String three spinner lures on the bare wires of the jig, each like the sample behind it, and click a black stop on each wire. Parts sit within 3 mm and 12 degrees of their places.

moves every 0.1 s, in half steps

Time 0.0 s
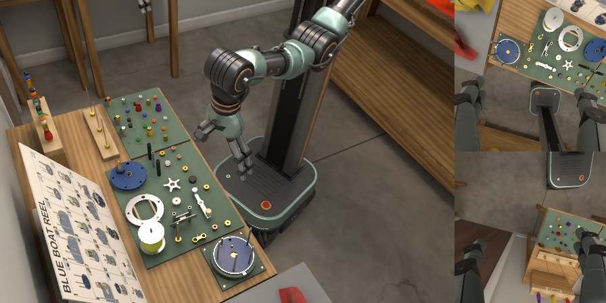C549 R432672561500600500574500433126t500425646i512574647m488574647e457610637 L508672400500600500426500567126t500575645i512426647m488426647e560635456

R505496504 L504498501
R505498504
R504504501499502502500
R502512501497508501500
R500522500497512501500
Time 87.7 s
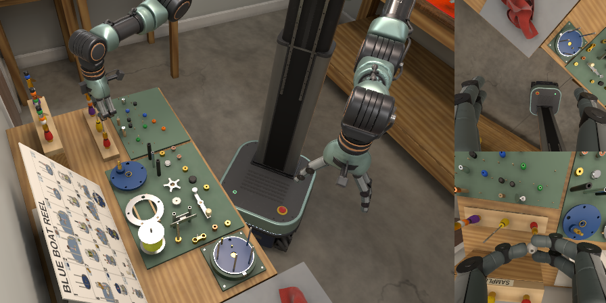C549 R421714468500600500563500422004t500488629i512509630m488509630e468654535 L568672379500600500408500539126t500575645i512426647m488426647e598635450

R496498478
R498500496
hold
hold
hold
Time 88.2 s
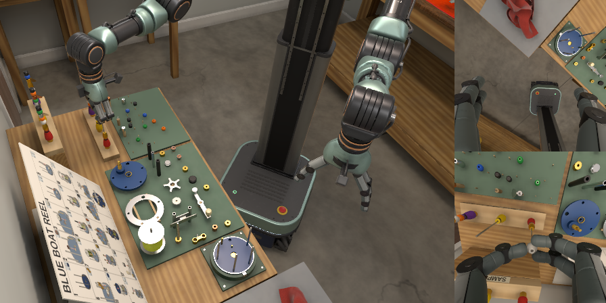C549 R421714467500600500563500422004t500488629i512509630m488509630e469653531 L568672379500600500408500539126t500575645i512426647m488426647e598635450

hold
hold
hold
R505496504
hold
hold
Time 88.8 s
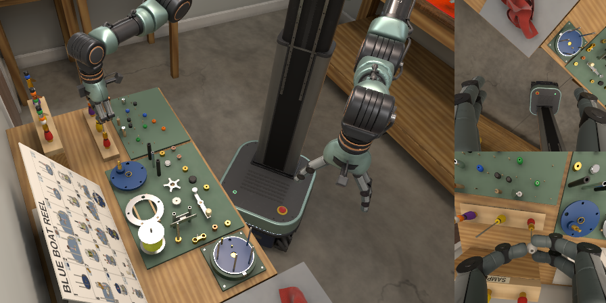C549 R421714467500600500563500422004t500488629i512509630m488509630e469653531 L568672379500600500408500539126t500575645i512426647m488426647e598635450

hold
R503500503
R503502503
R503504503
R503504503
R504506501
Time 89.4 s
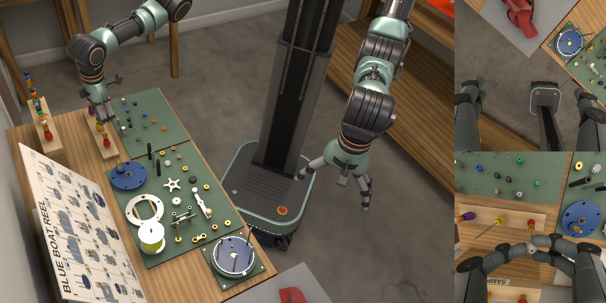C549 R421715467500600500563500422004t500488629i512509630m488509630e469653531 L568672379500600500408500539126t500575645i512426647m488426647e598635450

R504506501
R502504501
hold
Rt500501500i500499500m500498500
hold
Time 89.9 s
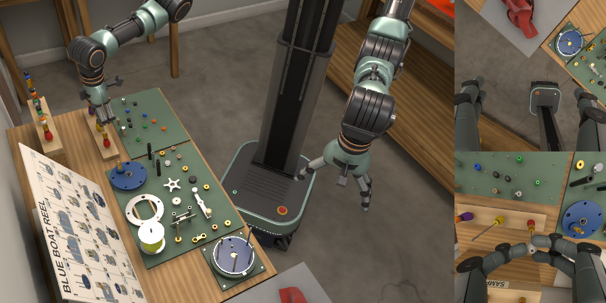C549 R421717467500600500563500422004t500488629i512509630m488509630e469653531 L568672379500600500408500539126t500575645i512426647m488426647e598635450

R503500503
R503516503t500502499i500498499
R503534503
R503546503
R503550503m500497499
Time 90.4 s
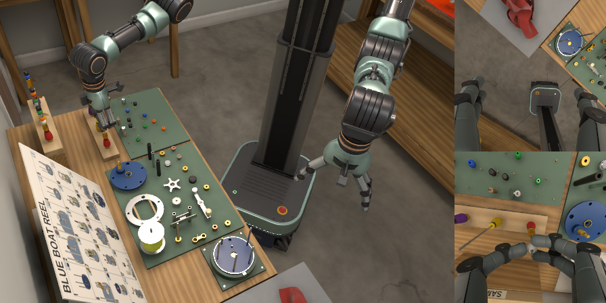C549 R421723467500600500563500422004t500488629i512509630m488509631e470653530 L568672379500600500408500539126t500575645i512426647m488426647e598635450

R503540503t500503499i500498499
R503524503
R503510503t500501499i500500499m500500499
Rt500497500i500505500m500504500
R503498503t500495501i500507501m500507500
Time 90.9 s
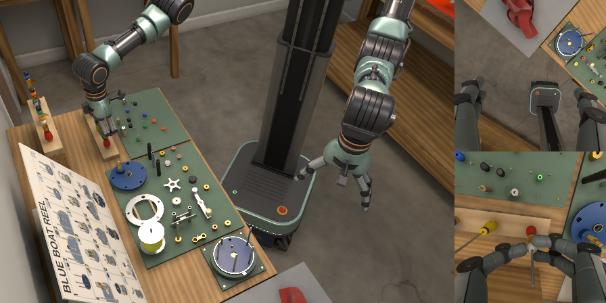C549 R421730467500600500563500422006t500487629i512510630m488510630e471653527 L568672379500600500408500539126t500575645i512426647m488426647e598635450

Rt500495501i500507501m500507500
Rt500496500
Rt500498500
hold
hold
hold
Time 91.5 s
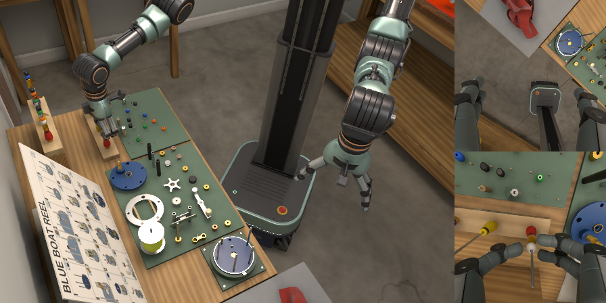C549 R421730467500600500563500422018t500482630i512517631m488517630e471653527 L568672379500600500408500539126t500575645i512426647m488426647e598635450

R511486509
R523476520500502500500
R549480538500506500500
R572494552500512500500
R586510559500516500500
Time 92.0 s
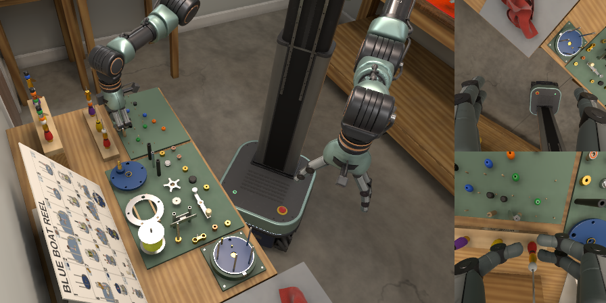C549 R432727475499600500558500419018t500482630i512517631m488517630e475661540 L568672379500600500408500539126t500575645i512426647m488426647e598635450

R592520559500520497500
R596528554500520497500
R594532550501520498500
R583530545500520500500
R577528543500520500500
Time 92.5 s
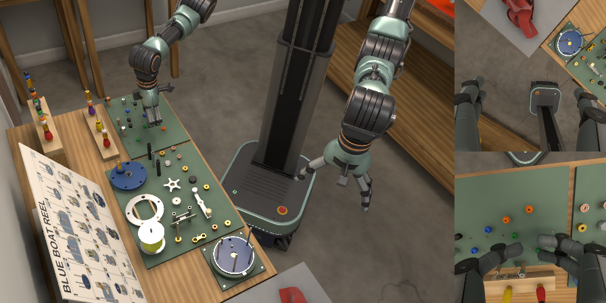C549 R455735488499600500542500409018t500482630i512517631m488517630e488670559 L568672379500600500408500539126t500575645i512426647m488426647e598635450

R560520534500520500500
R543514524500520500500
R521506513500512500500
hold
hold
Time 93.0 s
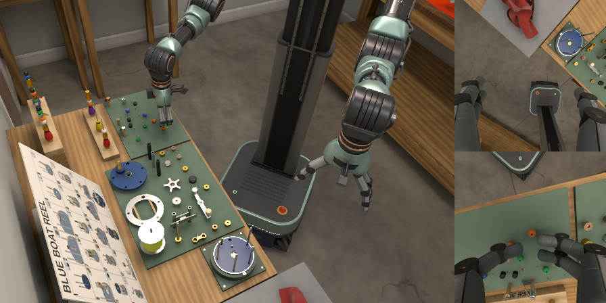C549 R463738492499600500532500405018t500482630i512517631m488517630e495672565 L568672379500600500408500539126t500575645i512426647m488426647e598635450

hold
R502498501
R502508501
R502528501
R502542501
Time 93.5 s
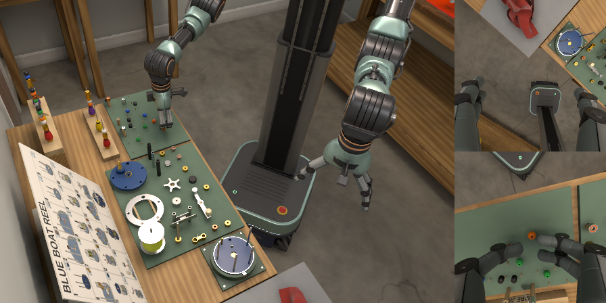C549 R463742492500600500532500405018t500482630i512517631m488517630e495672565 L568672379500600500408500539126t500575645i512426647m488426647e598635450

R502546501
R503542500
R502532501
R500518503
hold
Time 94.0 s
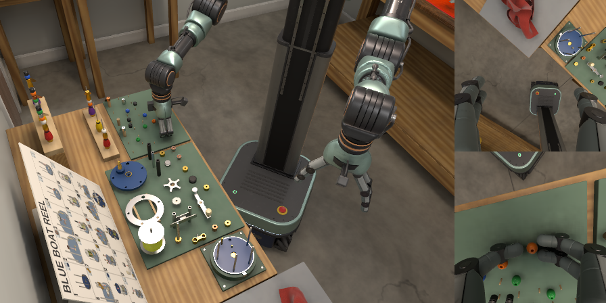C549 R463750492500600500532500405018t500482630i512516631m488517630e497673562 L568672379500600500408500539126t500575645i512426647m488426647e598635450

R502500501
Rt500505500i500496500m500496500
Rt500506500i500495500m500495500
Ri500495500
Rt500504500i500495500m500495500
Rt500503500i500495500m500495500
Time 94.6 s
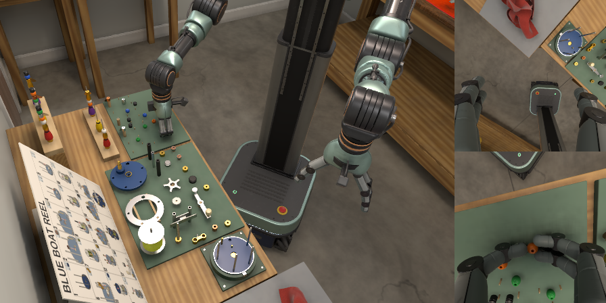C549 R463750492499600500532500405007t500488630i512512631m488512631e497673562 L568672379500600500408500539126t500575645i512426647m488426647e598635450

Rt500498500i500499500m500498500
Rt500500499i500500499m500499499
R502496501t500502498i500499499
R500478500i500499499
R494458498i500499500
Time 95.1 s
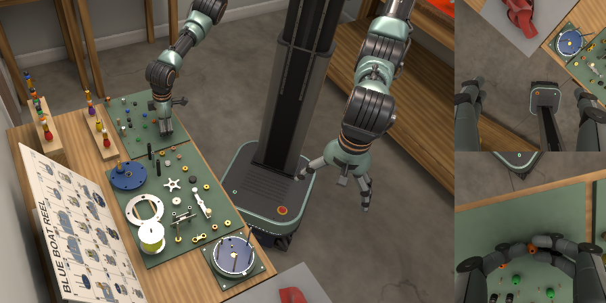C549 R463749492500600500532500405006t500488629i512510630m488511630e497673562 L568672379500600500408500539126t500575645i512426647m488426647e598635450

R476440487m500498500
R456430475
R438424462t500501500i500498499m500498499
R428426458
R425428456
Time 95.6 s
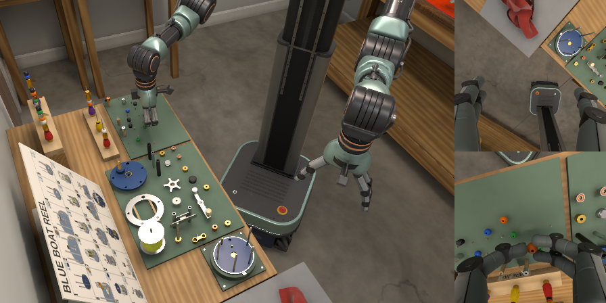C549 R450732485499600500532500405005t500488629i512510630m488510631e486669556 L568672379500600500408500539126t500575645i512426647m488426647e598635450

R426430457
R426430457
R426432457
R427446455
R429462457500500500500
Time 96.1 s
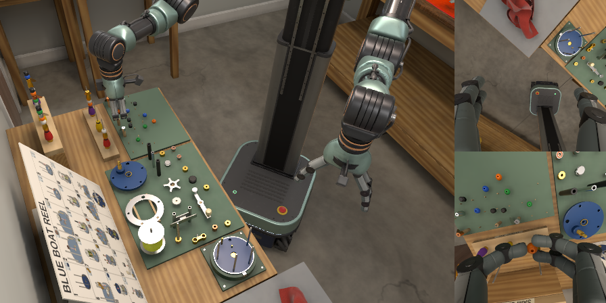C549 R430715473500600500532500405005t500488629i512510630m488510630e472659541 L568672379500600500408500539126t500575645i512426647m488426647e598635450

R444484467
R460496476t500502499m500498499
R482502490t500503499
R496500499t500502499
hold
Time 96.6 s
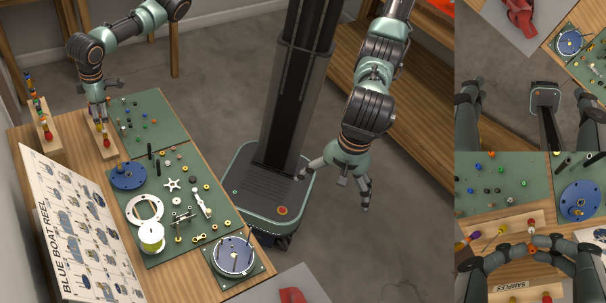C549 R421714467500600500532500405005t500488629i512510630m488510630e469653531 L568672379500600500408500539126t500575645i512426647m488426647e598635450

hold
hold
hold
R504500501
R504502501
R504504501
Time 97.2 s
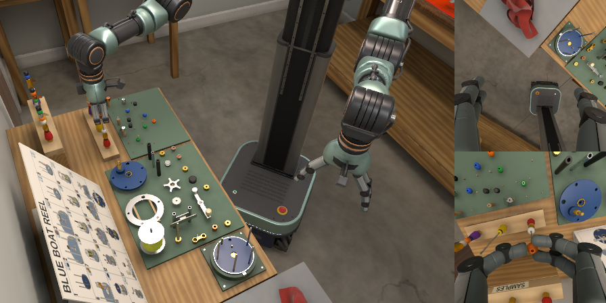C549 R421715467500600500532500405005t500488629i512510630m488510630e469653531 L568672379500600500408500539126t500575645i512426647m488426647e598635450

R503504503
R503506503
R503508503
hold
hold
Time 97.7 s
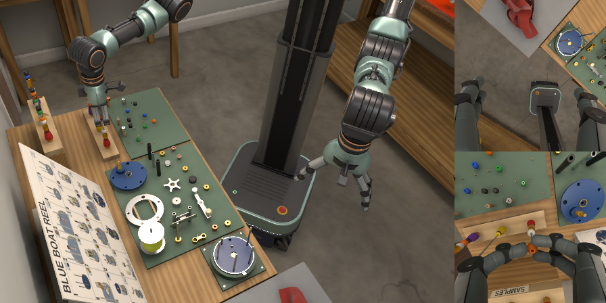C549 R421717467500600500532500405005t500488629i512510630m488510630e469653531 L568672379500600500408500539126t500575645i512426647m488426647e598635450

hold
R503512503
R503526503
R503536503
R502534501
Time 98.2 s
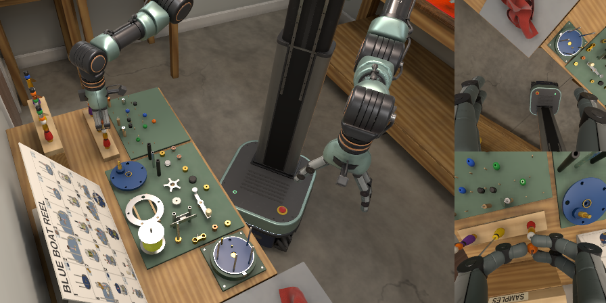C549 R421722467500600500532500405005t500488629i512510630m488510630e470653530 L568672379500600500408500539126t500575645i512426647m488426647e598635450

R502528501
R503518503i500499500
R503508503t500501500m500499500
Rt500499500i500501500m500501500
Rt500497500i500502500m500502500
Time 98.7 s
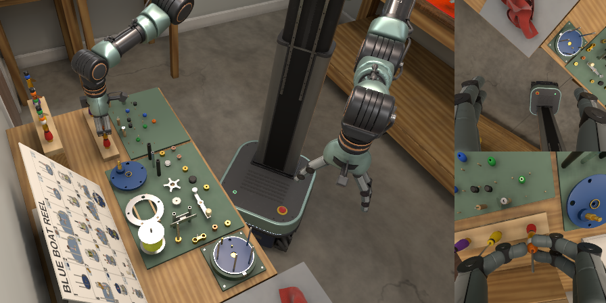C549 R421727467500600500532500405005t500488629i512510630m488511631e470653528 L568672379500600500408500539126t500575645i512426647m488426647e598635450

Rt500496500i500504500m500504500
Rt500495500i500505500m500505500
Rt500497500
Rt500498500i500503500
Ri500502500
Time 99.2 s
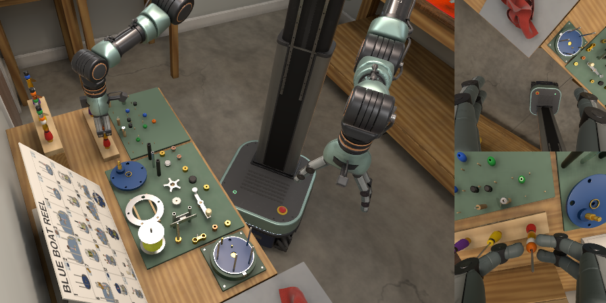C549 R421726467500600500532500405016t500483629i512516630m488516631e470653529 L568672379500600500408500539126t500575645i512426647m488426647e598635450

hold
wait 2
R513486506
R525476511500504500500
R541478520500516500500
R549488526500530500500
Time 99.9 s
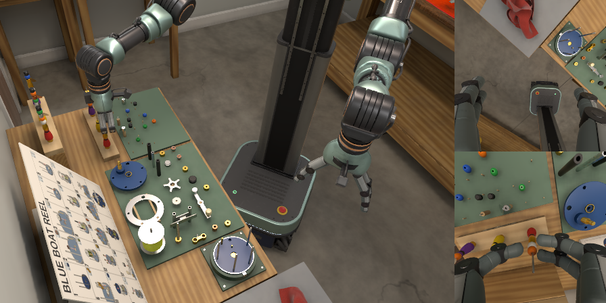C549 R425723469500600500528500404017t500482629i512516630m488516631e472657534 L568672379500600500408500539126t500575645i512426647m488426647e598635450

R542500537498544499500
R527508545498550499500
R515514550501554498500
R509514550501556498500
R502514549500554500500
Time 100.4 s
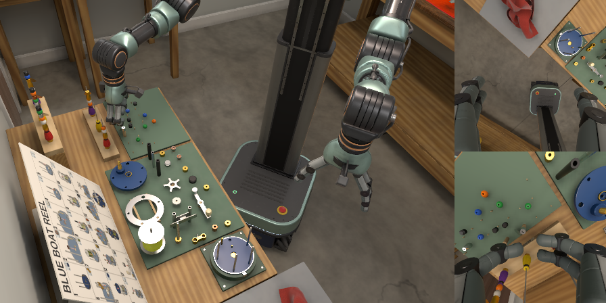C549 R432726479500600500484500401017t500482629i512516630m488516631e474662547 L568672379500600500408500539126t500575645i512426647m488426647e598635450

R499518552500556500500
R499518552500556500500
R498516551500556500500
R499516550500554500500
R498516551500556500500
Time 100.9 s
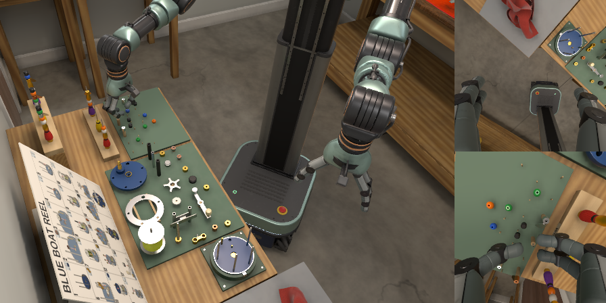C549 R432731493500600500437500422017t500482629i512516630m488516631e473663561 L568672379500600500408500539126t500575645i512426647m488426647e598635450

R498516551500554500500
R498516551498554499500
R498518551498554499500
R499516550500556500500
R500514545500556500500
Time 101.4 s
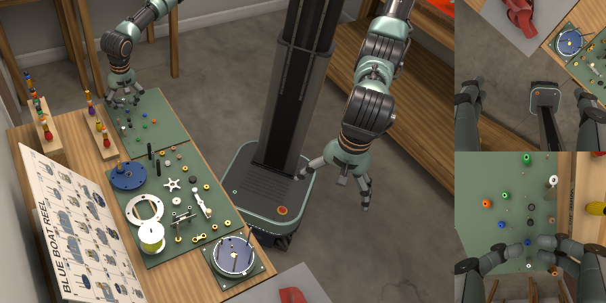C549 R431736506500600500408500461017t500482629i512516630m488516631e471660573 L568672379500600500408500539126t500575645i512426647m488426647e598635450

R500512537500552500500
R499506523500532500500
hold
hold
hold
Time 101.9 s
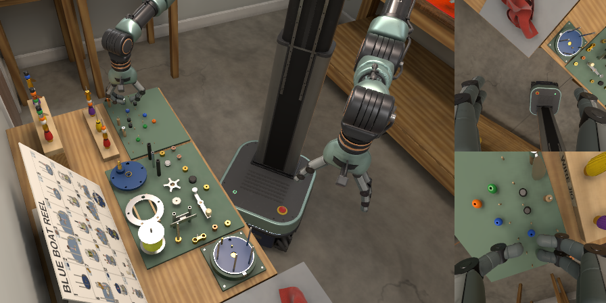C549 R430738511501600500401501485017t500482629i512516630m488516631e470658577 L568672379500600500408500539126t500575645i512426647m488426647e598635450

hold
R504518501
R504538501
R504546501
R502544501
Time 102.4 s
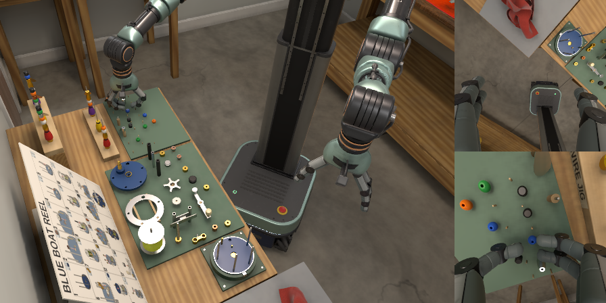C549 R430746511501600500401501485017t500482629i512516630m488516631e472661574 L568672379500600500408500539126t500575645i512426647m488426647e598635450

R502536501
R502524501
R502512501
hold
hold
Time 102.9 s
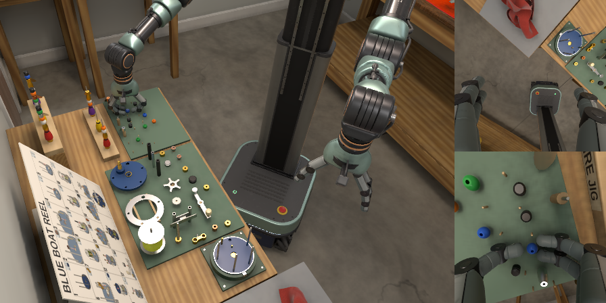C549 R430750511501600500401500485017t500483629i512516630m488516630e474663571 L568672379500600500408500539126t500575645i512426647m488426647e598635450

Rt500505500i500496500m500496500
hold
Rt500505500i500495500m500495500
R503498503t500504500i500495500m500495500
Ri500496500
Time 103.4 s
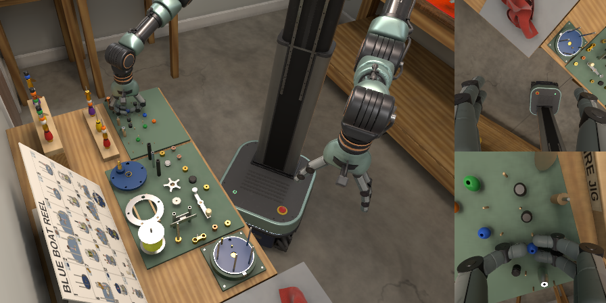C549 R430750511501600500401501485006t500488629i512511630m488511630e474663571 L568672379500600500408500539126t500575645i512426647m488426647e598635450

Rt500498500i500495500m500501500
Ri500495500
R502496501i500495500
R502476501t500501500i500500499m500499500
R498454499500498500500t500504498i500499498m500497499
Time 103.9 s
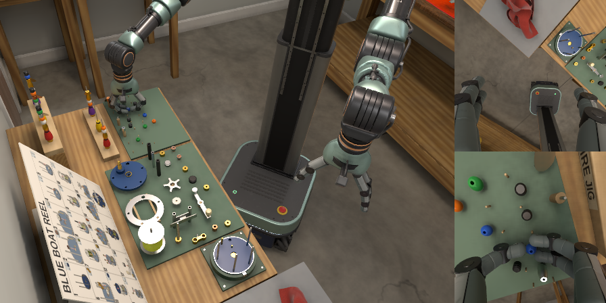C549 R430747511501600500401501485007t500486629i512507630m488512630e474662572 L568672379500600500408500539126t500575645i512426647m488426647e598635450

R487434497499482502500t500503499i500500499
R478424494499464502500
R471418491500450500500
R468422491500446500500
R465422488500444500500
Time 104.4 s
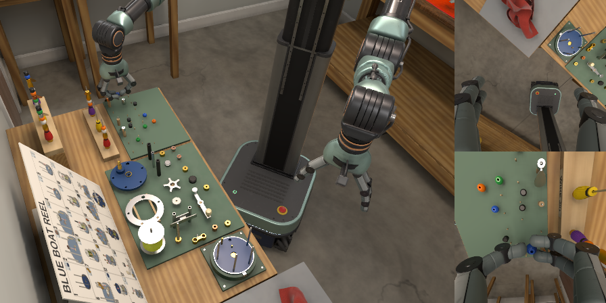C549 R423728509500600499414500450005t500487629i512507630m488511630e465655576 L568672379500600500408500539126t500575645i512426647m488426647e598635450

R464424490500444500500
R460430489500446500500
R452438485502446501500
R444456483502446501500
R438474480500446500500
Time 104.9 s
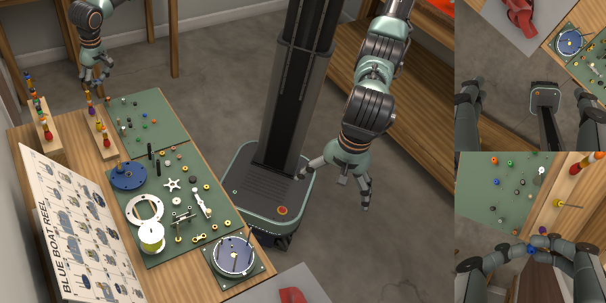C549 R410714504500600500448500414005t500487629i512507630m488511630e457648571 L568672379500600500408500539126t500575645i512426647m488426647e598635450

R446492482500460500500
R459500486500474500500
R478502494502486501500
hold
R503498503
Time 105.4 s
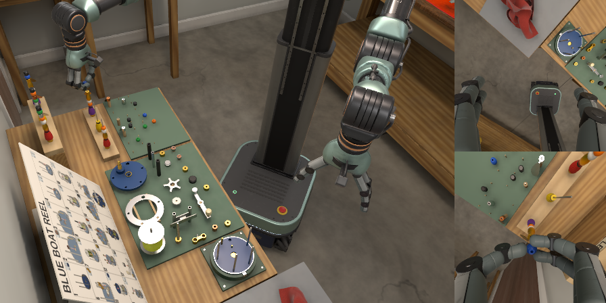C549 R402714502501600500464501407005t500487629i512507630m488511630e456648561 L568672379500600500408500539126t500575645i512426647m488426647e598635450

R503498503
hold
hold
hold
hold
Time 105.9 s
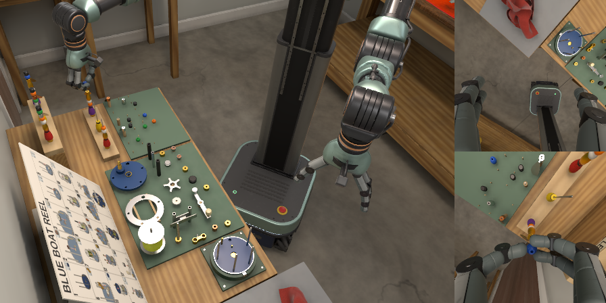C549 R402714502500600500464500407005t500487629i512507630m488511630e456648561 L568672379500600500408500539126t500575645i512426647m488426647e598635450

R506498500
R506498500
R504498498
R503500500
R504502501
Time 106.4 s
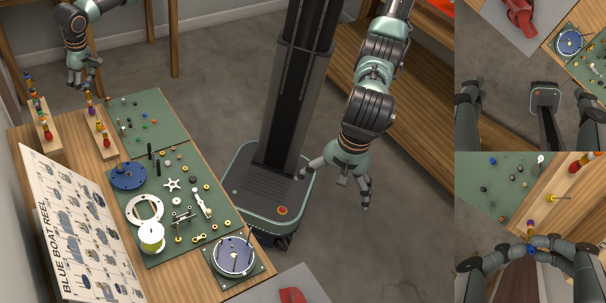C549 R402715501500600500464500407005t500487629i512507630m488511630e456648560 L568672379500600500408500539126t500575645i512426647m488426647e598635450

R503504503
R503506503
R503506500
R503504500
hold
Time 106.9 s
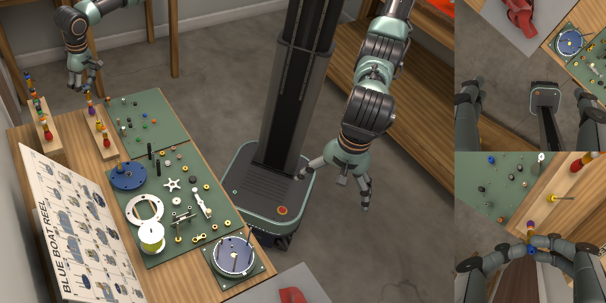C549 R402717501500600500464500407005t500487629i512507630m488511630e457649560 L568672379500600500408500539126t500575645i512426647m488426647e598635450

hold
hold
R503506503
R503514503
R503514503
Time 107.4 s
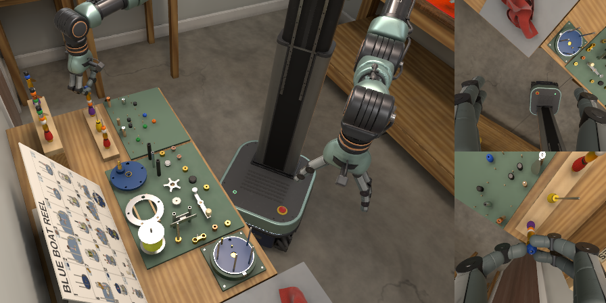C549 R403719501500600500464500407005t500487629i512507630m488511630e457650559 L568672379500600500408500539126t500575645i512426647m488426647e598635450

R502508501t500501500
R504504501m500499500
R504500501t500499500i500501500m500501500
Rt500498500i500503500m500502500
Rt500496500i500504500m500504500
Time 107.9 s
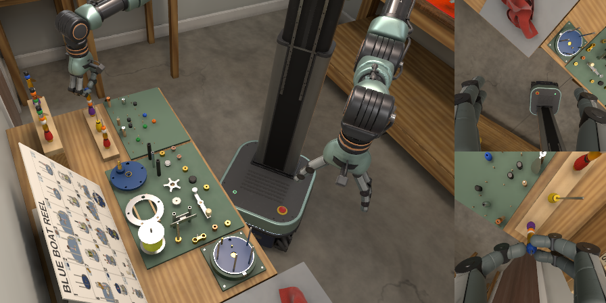C549 R403720502500600500464500407008t500486629i512509630m488513630e457650559 L568672379500600500408500539126t500575645i512426647m488426647e598635450

Rt500495500i500505500m500505500
Rt500497500i500506500m500503500
Ri500505500
hold
hold
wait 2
